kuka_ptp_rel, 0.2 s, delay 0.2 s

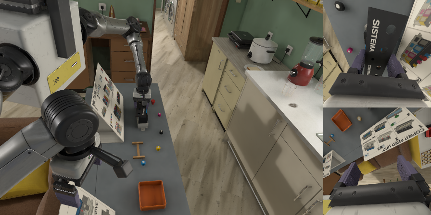R joints 43 75 -20 131 -83 115 -129, 345 -386 1361, 0 0 -100, 0 -100 0, 94. L joints 44 72 -93 122 49 -61 164, 293 348 995, 0 0 -100, -98 -20 0, 56. Torso joints 753. Base. Camera 522 -633 1791, -9 78 -62, 98 19 10

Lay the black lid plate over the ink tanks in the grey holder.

R: PTP_REL {A1 -0.03, A2 -0.07, A3 -0.04, A4 0.07, A5 -0.01, A6 -0.05, A7 0.12}
L: PTP_REL {A1 -0.46, A2 0.09, A3 -0.19, A4 -1.37, A5 0.10, A6 1.25, A7 -0.96}
L: GRIP(44.6)
